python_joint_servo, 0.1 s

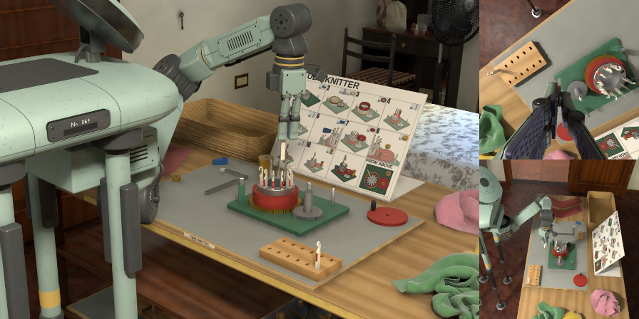R joints -35 116 53 103 52 115 -53, 550 -156 265, -1 0 -100, 54 84 0, 4. Torso joints 581. Base. Camera -648 -1124 763, 69 64 -34, 68 -73 1
arm.servo_j([-0.612, 2.027, 0.923, 1.798, 0.909, 2.012, -0.920])
arm.gripper.move(0.004)
torso.move(0.581)
base.move(0.000, 0.000, 0.000)

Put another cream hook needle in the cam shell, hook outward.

arm.servo_j([-0.757, 2.071, 0.948, 1.723, 0.905, 2.019, -0.555])
arm.gripper.move(0.000)
